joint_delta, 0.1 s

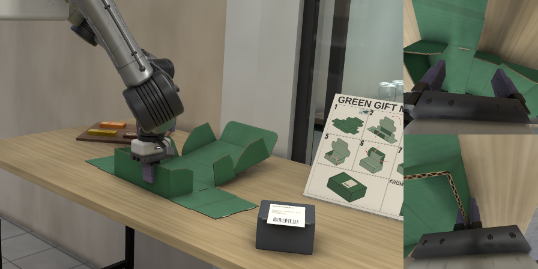R joints 19 36 -70 106 30 -78 -34, 306 -154 42, 1 0 -100, -99 -16 -1, 3. L joints 57 20 -98 92 57 -74 0, 423 34 120, 0 0 -100, 98 18 0, 94. Torso joints 523. Base. Camera -422 -1490 532, 54 81 -24, 84 -54 4

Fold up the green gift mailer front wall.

R498499501494503503501497 L501498501488504505488500
